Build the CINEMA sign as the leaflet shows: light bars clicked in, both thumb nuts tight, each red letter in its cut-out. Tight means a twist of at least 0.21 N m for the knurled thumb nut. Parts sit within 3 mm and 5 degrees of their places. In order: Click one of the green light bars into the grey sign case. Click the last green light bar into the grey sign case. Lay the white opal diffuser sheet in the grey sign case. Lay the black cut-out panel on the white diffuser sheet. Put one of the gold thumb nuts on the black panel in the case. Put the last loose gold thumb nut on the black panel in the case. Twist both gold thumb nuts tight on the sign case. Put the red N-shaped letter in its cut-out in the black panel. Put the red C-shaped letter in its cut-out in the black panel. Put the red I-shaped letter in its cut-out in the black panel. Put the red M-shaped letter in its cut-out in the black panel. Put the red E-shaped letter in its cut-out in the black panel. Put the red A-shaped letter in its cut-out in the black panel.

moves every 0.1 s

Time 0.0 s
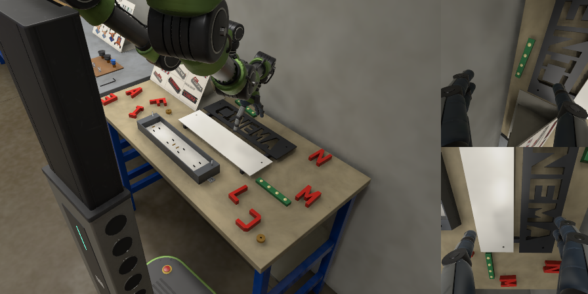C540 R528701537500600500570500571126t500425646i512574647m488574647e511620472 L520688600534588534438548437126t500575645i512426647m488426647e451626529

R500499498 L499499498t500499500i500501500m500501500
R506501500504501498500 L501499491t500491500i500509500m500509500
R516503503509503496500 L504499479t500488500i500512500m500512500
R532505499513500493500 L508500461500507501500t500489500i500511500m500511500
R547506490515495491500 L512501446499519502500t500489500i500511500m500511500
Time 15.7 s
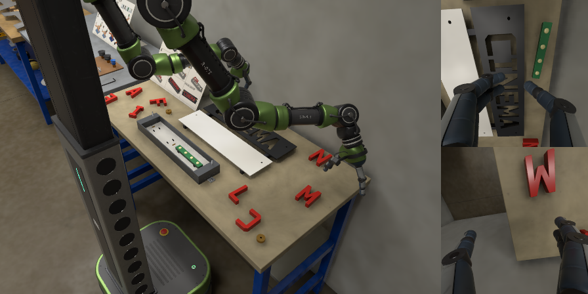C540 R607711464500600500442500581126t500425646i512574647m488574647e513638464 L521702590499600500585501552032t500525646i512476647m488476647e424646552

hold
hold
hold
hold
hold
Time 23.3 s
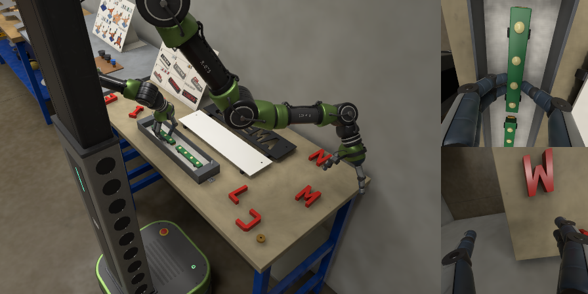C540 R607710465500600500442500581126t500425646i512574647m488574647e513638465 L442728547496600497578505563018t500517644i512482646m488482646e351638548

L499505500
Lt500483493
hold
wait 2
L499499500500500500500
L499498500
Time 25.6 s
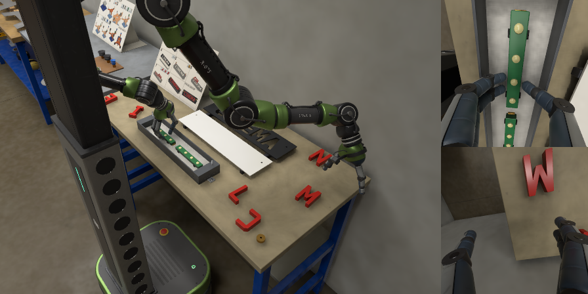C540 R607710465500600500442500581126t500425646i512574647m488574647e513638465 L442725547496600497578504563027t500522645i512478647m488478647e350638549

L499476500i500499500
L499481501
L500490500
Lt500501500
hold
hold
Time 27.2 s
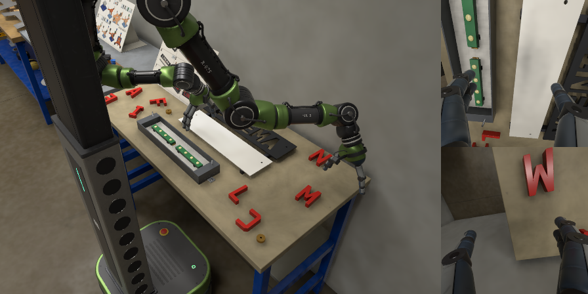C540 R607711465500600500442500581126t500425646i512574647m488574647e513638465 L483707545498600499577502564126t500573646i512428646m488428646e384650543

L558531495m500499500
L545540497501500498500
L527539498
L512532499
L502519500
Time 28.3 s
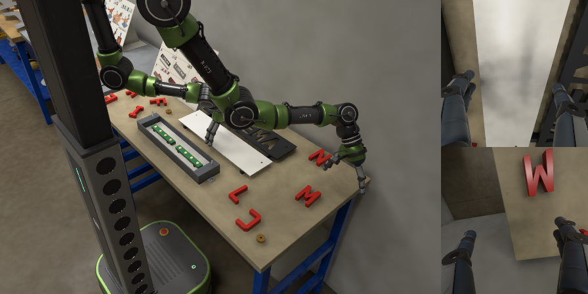C540 R607711465500600500442500581126t500425646i512574647m488574647e513638465 L502725543500600500577500564126t500574646i512427646m488427646e405650541

L497504498
L497505498
L498506499
L498506500
L499507500
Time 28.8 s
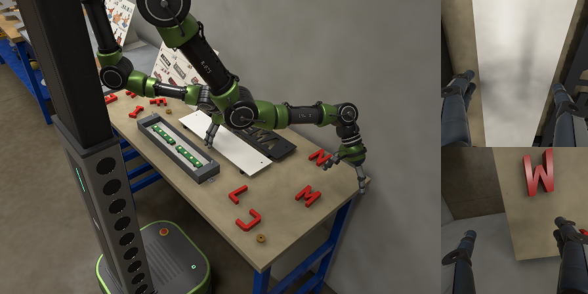C540 R607711465500600500442500581126t500425646i512574647m488574647e513638465 L501727542500600500577500564126t500574646i512427646m488427646e405650541

L499506500
hold
hold
hold
Lt500495499i500506500m500506500
Lt500490499
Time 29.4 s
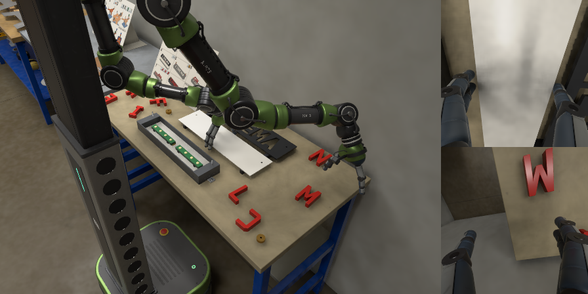C540 R607711465500600500442500581126t500425646i512574647m488574647e513638465 L502729542500600500577500564126t500574646i512428646m488428647e405650541

Lt500493500
Lt500501500m500501500
Lt500490504i500511503m500510503
Lt500479505i500519504m500518504
L499497500t500471504i500523504m500522504
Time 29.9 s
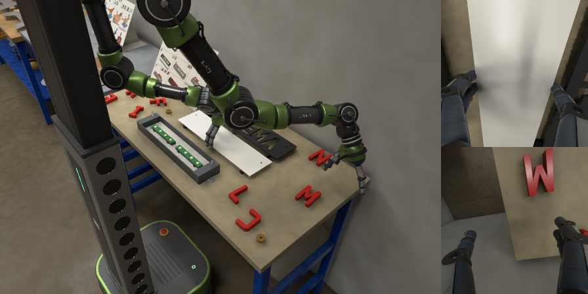C540 R607711465500600500442500581126t500425646i512574647m488574647e513638465 L502729542500600500577500564120t500569646i512433646m488433647e405650541

L499488500t500471504
L498477499t500471503i500524503m500523503
L494464499
L488457498
L476457497
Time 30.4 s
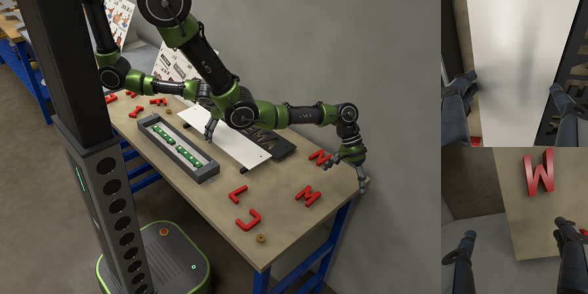C540 R607711465500600500442500581126t500425646i512574647m488574647e513638465 L500718542500600500577500564118t500568646i512433646m488433647e401650542

L465462494t500473504i500523504m500522504
L455472493
L450480491t500474504i500522503m500521503
L447489490
L446496488
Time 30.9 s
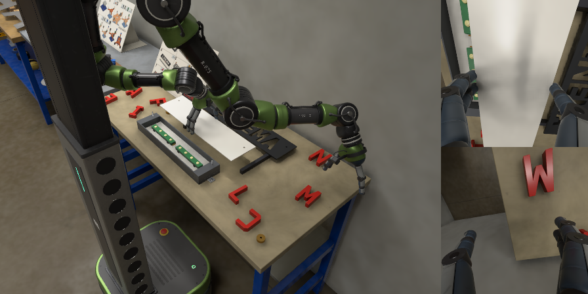C540 R607711465500600500442500581126t500425646i512574647m488574647e513638465 L481706539500600500577499564118t500568646i512433646m488433647e383649545

L445502489
L445506490
L448512490
L455518491
L469522494t500475504m500520503
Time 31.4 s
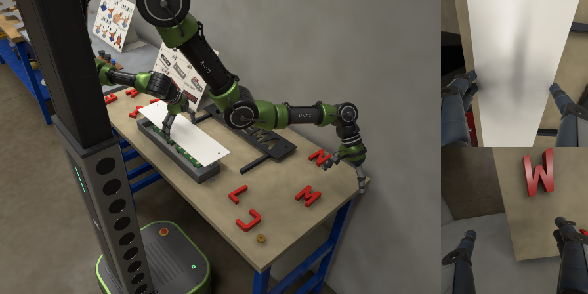C540 R607710465500600500442500581126t500425646i512574647m488574647e513638465 L458710534500600500577499564118t500568646i512433646m488433647e365644555

L483520497
L494512498i500521503
L497505499t500476504
hold
hold
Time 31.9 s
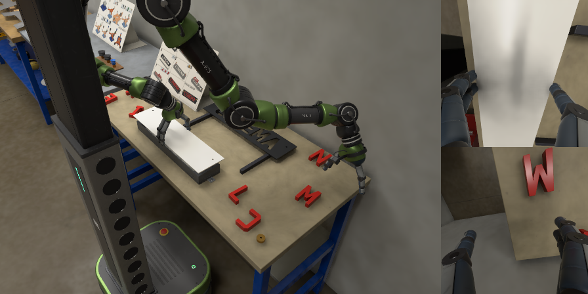C540 R607711465500600500442500581126t500425646i512574647m488574647e513638465 L454716533500600500577500564118t500568646i512433646m488433647e364643558

hold
L498498500
L496498500501500500500
hold
hold
L499498499
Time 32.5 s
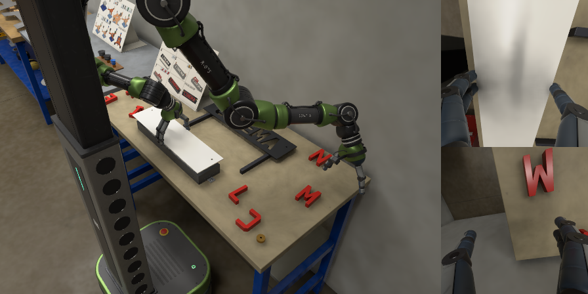C540 R607711465500600500442500581126t500425646i512574647m488574647e513638465 L453716533500600501577499564118t500568646i512433646m488433647e363643559

hold
hold
hold
L498501500
L498504500
L498505500
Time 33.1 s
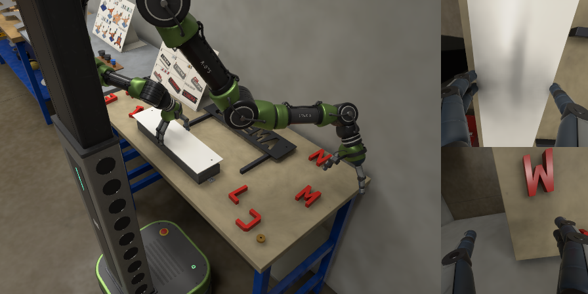C540 R607710465500600500442500581126t500425646i512574647m488574647e513638465 L453717533500600501577500564118t500568646i512433646m488433647e364643559

L498506500
L498506499
L498506499
L498505499
L498505500
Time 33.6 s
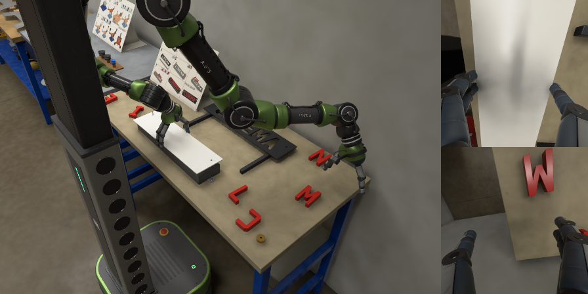C540 R607711465500600500442500581126t500425646i512574647m488574647e513638465 L453719533500600501577499564118t500568646i512433646m488433647e364643559

L498506500
L499499500
hold
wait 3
L498499500
L498498500
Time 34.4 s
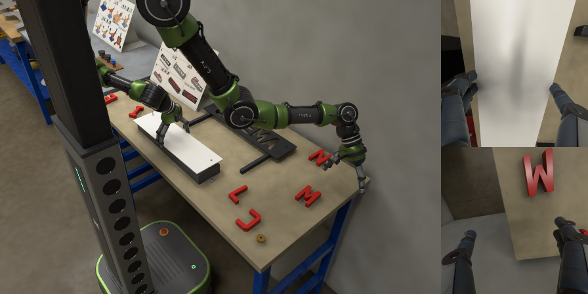C540 R607710465500600500442500581126t500425646i512574647m488574647e513638465 L453719533500600501577499564118t500568646i512433646m488433647e364643559

L499495500501500501500
L500491499502500502500
L500488499503500503500
L500489498
L500492499502500501500
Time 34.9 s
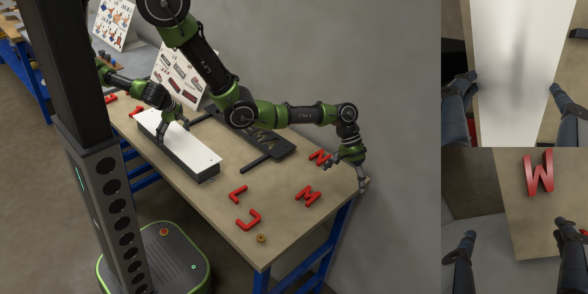C540 R607710465500600500442500581126t500425646i512574647m488574647e513638465 L453716533497600504577500563118t500568646i512433646m488433647e365644558

hold
hold
hold
hold
L499502500
L499504500499499499500
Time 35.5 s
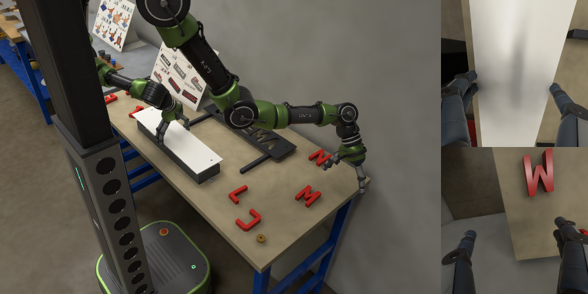C540 R607710465500600500442500581126t500425646i512574647m488574647e513638465 L453716533497600505577499564118t500568646i512433646m488433647e366644558

L499506500
L499506500499500499500
L499505500
L499505500
L499506500
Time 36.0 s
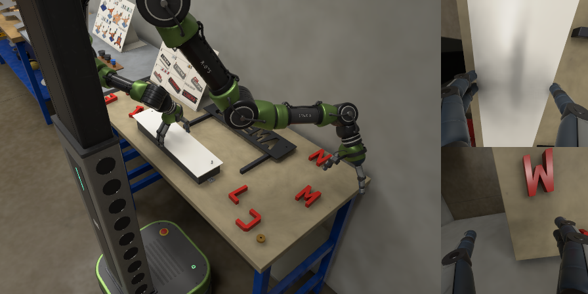C540 R607710465500600500442500581126t500425646i512574647m488574647e513638465 L453719533498600504577499564118t500568646i512433646m488433647e366644558

L499507499
L499506499
L499506500
L498506500
L498505500
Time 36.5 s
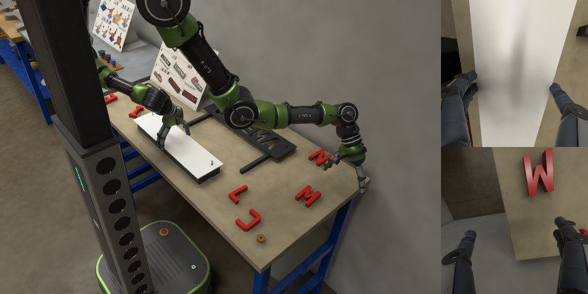C540 R607711465500600500442500581126t500425646i512574647m488574647e513638465 L453722533498600504577499564118t500568646i512433646m488433647e367644558

hold
L499499500
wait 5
L499500500t500480504i500517503m500516503
Lt500492502i500507502m500507502
Lt500501500i500499500m500499500
Lt500502500i500498500m500498500
Lt500503500i500497500m500497500
Lt500503500i500496500m500496500
Lt500504500i500495500m500496500
Li500497500
hold
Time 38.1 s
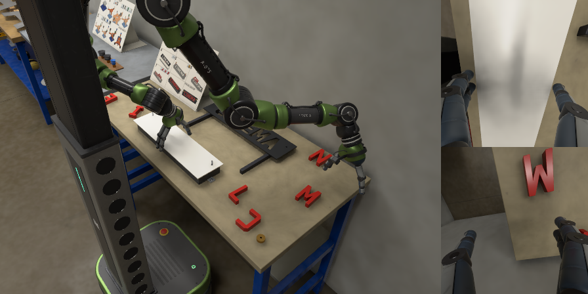C540 R607710465500600500442500581126t500425646i512574647m488574647e513638465 L453723533498600504577499564126t500575645i512426646m488426646e367644558

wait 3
L499499500
L499490500
L501479501
L511467505
L525459510
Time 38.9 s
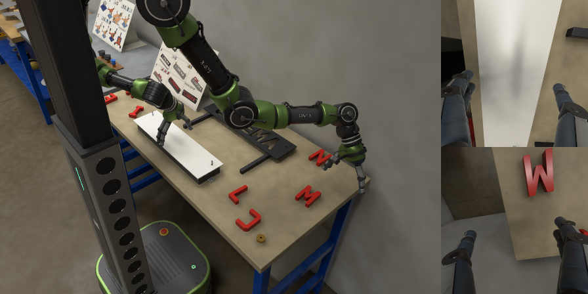C540 R607710465500600500442500581126t500425646i512574647m488574647e513638465 L455714534498600503577499564126t500575645i512426646m488426646e366644557

L542462516499500499500
L553471521
L561482525
L565490528500500499500
L566496531
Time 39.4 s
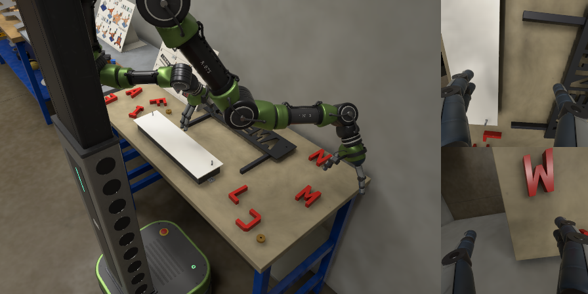C540 R607711465500600500442500581126t500425646i512574647m488574647e513638465 L481704544498600502577500564126t500575645i512426646m488426646e380649545

L566500532499500499500
L566506532
L565510531
L564514530500500498500
L563517528
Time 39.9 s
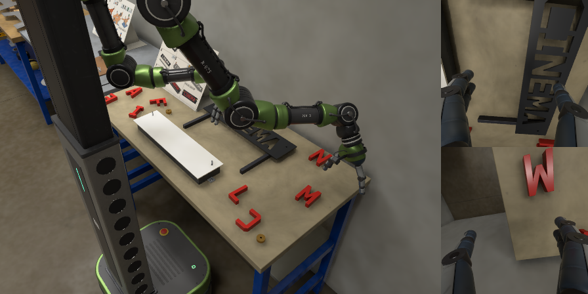C540 R607711465500600500442500581126t500425646i512574647m488574647e513638465 L511708559499600500577501564126t500575645i512426646m488426646e409650542

L558523526
L551528523
L533530515500500499500
L516528507
L503521501
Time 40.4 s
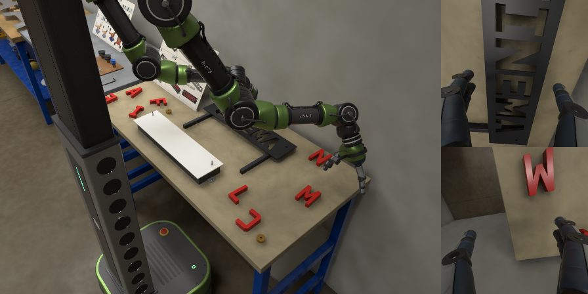C540 R607711465500600500442500581126t500425646i512574647m488574647e513638465 L529721567499600500577501564126t500575645i512426646m488426646e432644546

hold
hold
L498500499500500499500
hold
hold
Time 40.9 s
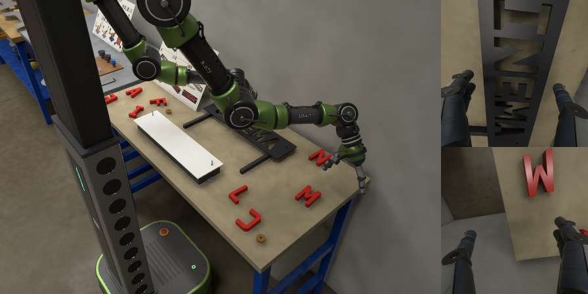C540 R607711465500600500442500581126t500425646i512574647m488574647e513638465 L529722566500600500577500564126t500575645i512426646m488426646e432644546

L500506500
L502513500499499500500
L502517499
L501515499
L499510500
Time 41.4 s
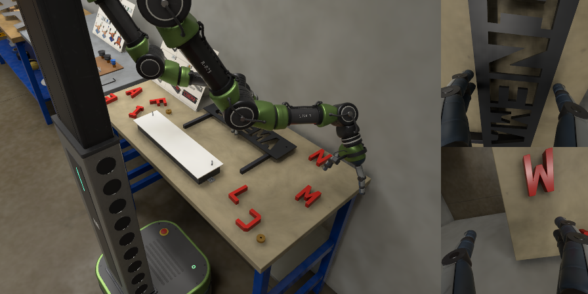C540 R607711465500600500442500581126t500425646i512574647m488574647e513638465 L530728566500600499576501564126t500575645i512426646m488426646e436642546

hold
L499500500
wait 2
Lt500492500i500506500m500506500
Lt500489500
Lt500495500i500506500m500506500
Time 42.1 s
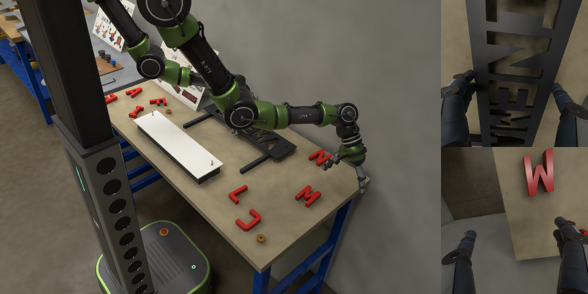C540 R607711465500600500442500581126t500425646i512574647m488574647e513638465 L530729566500600499576500564123t500570645i512430646m488430646e436642546

Lt500498501i500503501m500503501
Lt500488504i500511504m500511504
Lt500476505i500518505m500518505
L498495500t500471504i500523504m500523504
L499487500t500471504i500522504
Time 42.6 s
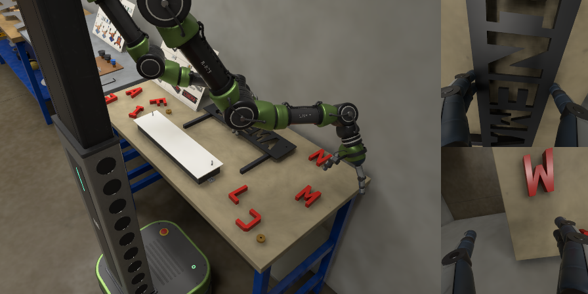C540 R607711465500600500442500581126t500425646i512574647m488574647e513638465 L530728566500600499576500564119t500567646i512432647m488432647e436642546

L496476497i500523504m500523504
L489468489
L478466479
L469470471
L462476467
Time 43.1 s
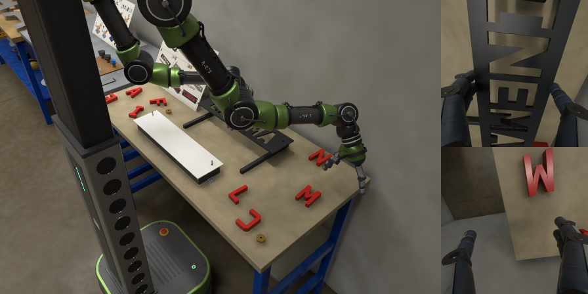C540 R607711465500600500442500581126t500425646i512574647m488574647e513638465 L522716558501600500576500564118t500567646i512432647m488432647e425646544

L457482465
L454485466
L451487468
L450488471
L450490473
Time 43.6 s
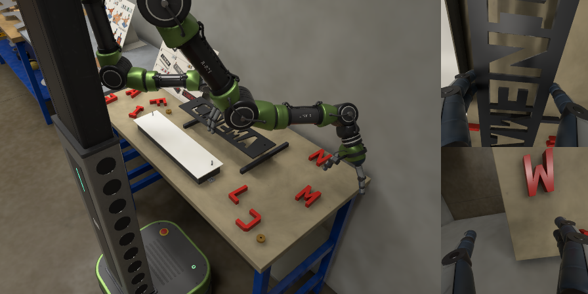C540 R607711465500600500442500581126t500425646i512574647m488574647e513638465 L502709544501600500576500564118t500567646i512432647m488432647e404650541

L449491475
L447491478
L445492481
L444494485
L444496489
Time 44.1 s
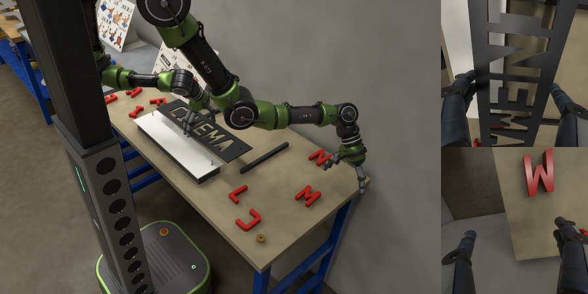C540 R607711465500600500442500581126t500425646i512574647m488574647e513638465 L478706535501600500576500564118t500567646i512432647m488432647e383649546

L444499492
L445503494
L447509497
L454514499
L470519500
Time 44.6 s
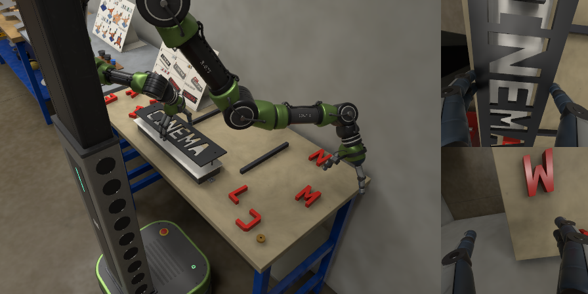C540 R607710465500600500442500581126t500425646i512574647m488574647e513638465 L455710533501600500576500564118t500567646i512432647m488432647e365644557

L485518500
L495512499
hold
hold
L499499500
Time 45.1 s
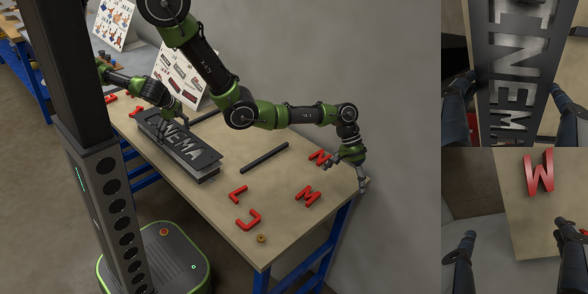C540 R607711465500600500442500581126t500425646i512574647m488574647e513638465 L453714533500600499576500564118t500567646i512432647m488432647e363643559

hold
hold
L499501501502500501500
L500502501503500502500
hold
hold
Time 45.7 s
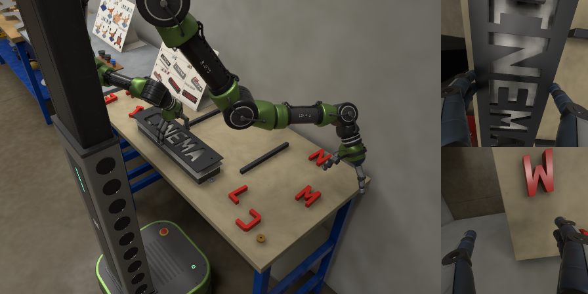C540 R607711465500600500442500581126t500425646i512574647m488574647e513638465 L453715533498600502576500564118t500567646i512432647m488432647e365643558

hold
L498499500
L498501500
L499504500
L499506499
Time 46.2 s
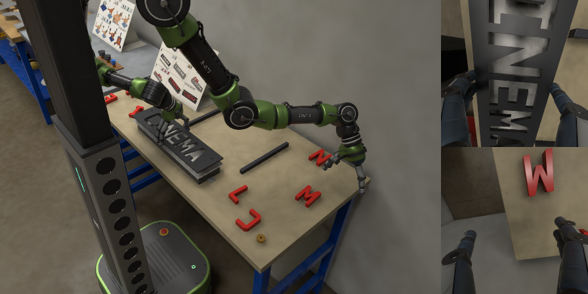C540 R607710465500600500442500581126t500425646i512574647m488574647e513638465 L453716533498600502576500564118t500567646i512432647m488432647e365643558

L499506499
L499505499
L499505500
L499505500
L499506500
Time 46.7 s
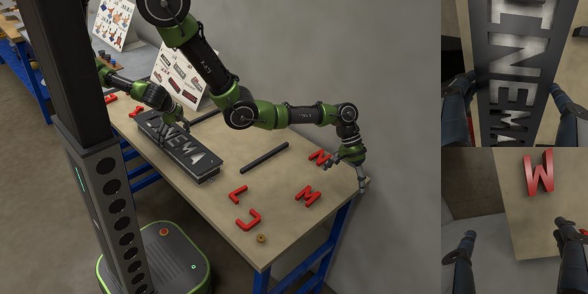C540 R607711465500600500442500581126t500425646i512574647m488574647e513638465 L453719533498600502576500564118t500567646i512432647m488432647e365644558

L499505500
L499505500
hold
hold
L499499500
hold
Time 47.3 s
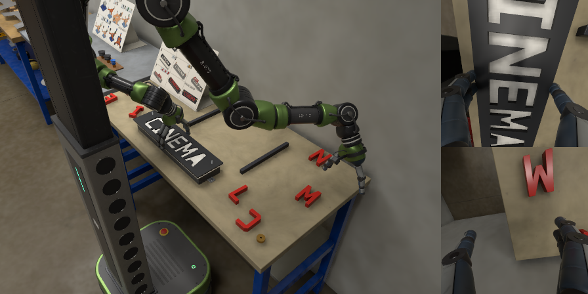C540 R607710465500600500442500581126t500425646i512574647m488574647e513638465 L453721533498600502576500564118t500567646i512432647m488432647e366644557

hold
L499499500
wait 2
L499500500t500481503i500514503m500515503
Lt500496501i500503501m500503501
Lt500501500i500499500m500499500
L499500500t500502500i500498500m500498500
Lt500503500i500497500m500497500
Lt500503501
hold
Lt500503500i500499500m500499500
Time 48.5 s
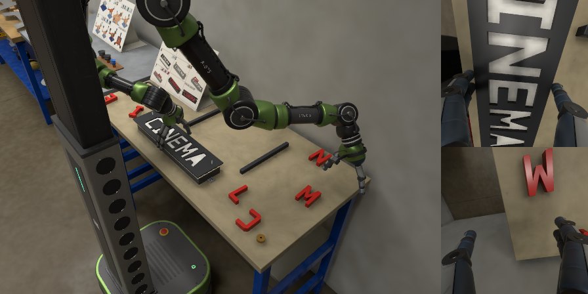C540 R607711465500600500442500581126t500425646i512574647m488574647e513638465 L453721533498600502576500564126t500573646i512427647m488427646e366644557

hold
Lt500502499i500499500
L499497500
L499491500
L498487500
L498489500
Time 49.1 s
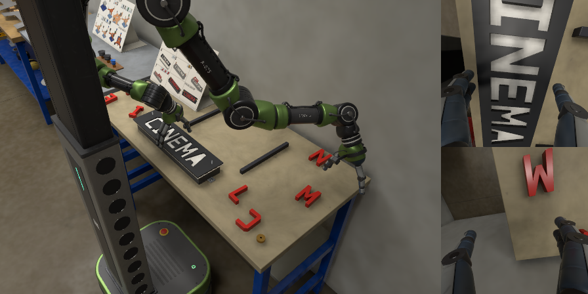C540 R607711465500600500442500581126t500425646i512574647m488574647e513638465 L453718533498600502576500564126t500575645i512426647m488426646e365644558

hold
hold
hold
L499490503500499500500t500499500i500502500m500502500
L497480510500498499500t500489500i500510500m500511500
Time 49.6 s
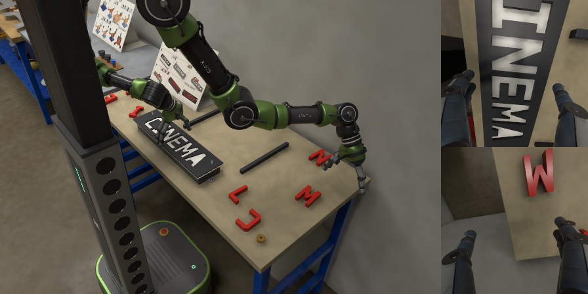C540 R607711465500600500442500581126t500425646i512574647m488574647e513638465 L453716534498600502576500565126t500574645i512427647m488428647e365643558

L493474528500495499500t500488500i500512500m500512500
L488475546499492499500t500488500i500511500m500512500
L485480558499489500500t500489500i500511500m500511500
L483486563500487499500t500488500i500511500m500512500
L483491565501486499500t500489500i500511500m500512500
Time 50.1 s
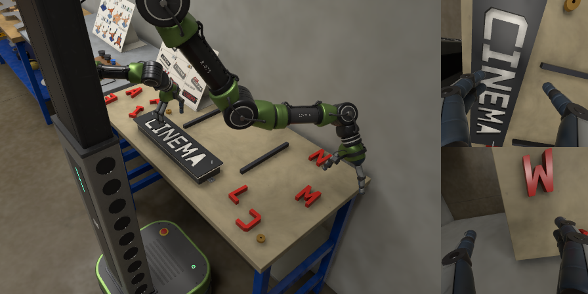C540 R607710465500600500442500581126t500425646i512574647m488574647e513638465 L448707556499600500566501575091t500555646i512446647m488447647e352639545

L482495566501486499500t500489500i500511500m500512500
L484498567501486499500t500489500i500511500m500512500
L485502567500486499500t500489500i500511500m500512500
L486507567501486499500t500489500i500512500m500512500
L485512565501488500500t500488500i500512500m500512500
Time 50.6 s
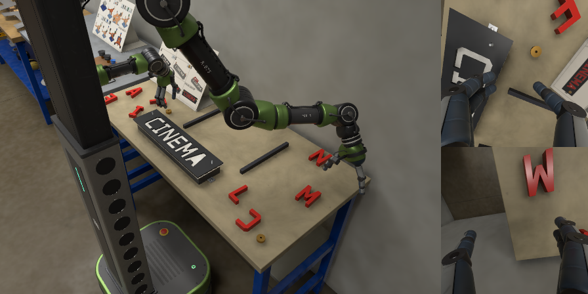C540 R607711465500600500442500581126t500425646i512574647m488574647e513638465 L441707586500600499548501588059t500539646i512462647m488464647e363641518

L485522557501491500500t500490500i500511500m500505500
L487530546501494500500t500495500i500505500m500505500
L492531528501496500500i500501500m500501500
L496526513t500495499i500503499m500505499
L498516503t500498500i500502500m500502500
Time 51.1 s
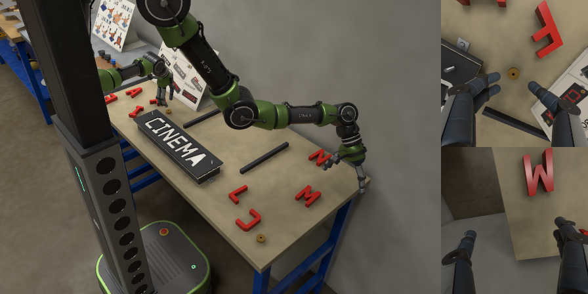C540 R607710465500600500442500581126t500425646i512574647m488574647e513638465 L438719601500600499541500591043t500530645i512469647m488470646e378645518

Lt500496499i500503499m500503499
Lt500501500i500501500m500500501
hold
Lm500499500
L499502500
L499509499
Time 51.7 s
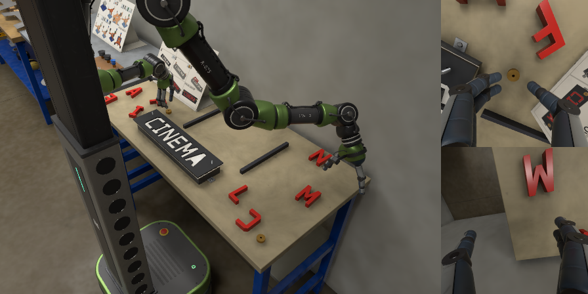C540 R607711465500600500442500581126t500425646i512574647m488574647e513638465 L438720601500600500541500591042t500530645i512471646m488471647e378646518

L499516498500501500500
L499521497
L499522498
L499519499
L499515500
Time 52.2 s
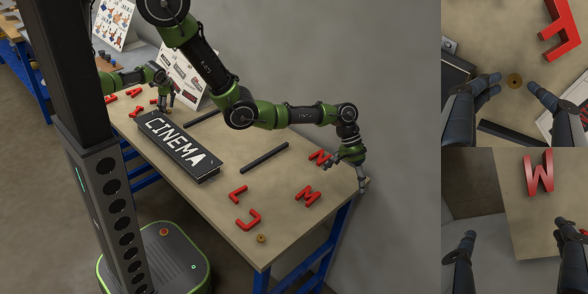C540 R607710465500600500442500581126t500425646i512574647m488574647e513638465 L438729600500600500542500591042t500530645i512471646m488471646e379646520

hold
hold
hold
hold
L499500500t500492500i500508500m500508500
Lt500488500i500512500m500511500
